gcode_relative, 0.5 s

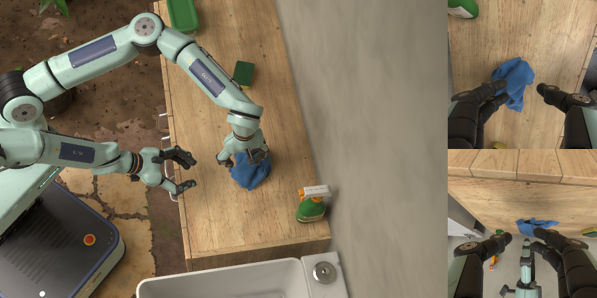R 523 382 952, 54 56 -63, -71 70 0, 39, tips 0 -31 177, 15 30 178, -15 30 178. L 621 520 939, 1 2 -100, -56 -83 -2, 55, tips 0 39 176, 15 -38 178, -15 -38 178. Camera 1002 -119 2509, -25 36 -90, 81 59 1

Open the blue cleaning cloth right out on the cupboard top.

T1 G91 G1 X-0.1 Y0.0 Z0.0 A0.0 B0.0 C0.0 S39.2
T2 G91 G1 X4.7 Y-11.3 Z-21.4 A1.2 B-0.7 C19.3 S55.9
